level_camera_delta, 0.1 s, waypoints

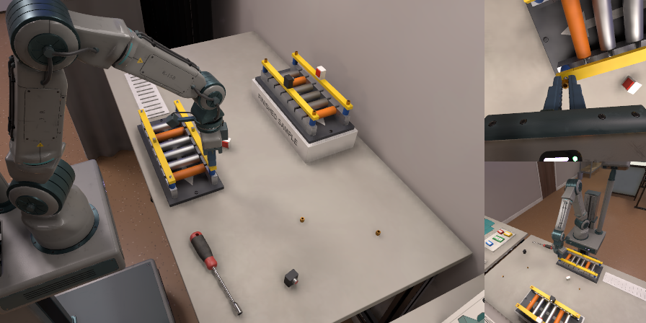R -77 741 723, 0 100 0, -19 0 98, 9. Base. Camera 843, 0 72 69, 100 -1 0

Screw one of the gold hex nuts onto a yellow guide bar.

R500495500501500501491 B500500500
